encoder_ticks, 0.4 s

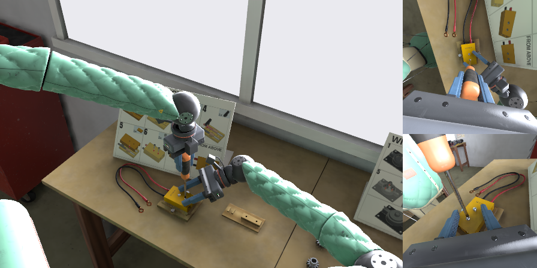R joints -65 114 60 118 164 -64 89, 582 -214 913, -39 83 -40, 91 42 0, 50. L joints 149 0 -122 100 -30 65 118, 576 -219 1064, 1 0 -100, 77 -64 0, 29. Torso joints 457. Base. Camera -182 -423 1858, 74 15 -65, 21 -98 1
1305,3340,2730,3389,3912,1318,3059,50,3741,2044,660,3186,1710,2783,3389,29,457,0,0,2048

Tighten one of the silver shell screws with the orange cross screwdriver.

1306,3341,2729,3389,3908,1318,3061,50,3647,2093,755,3191,1585,2840,3008,20,457,0,0,2048
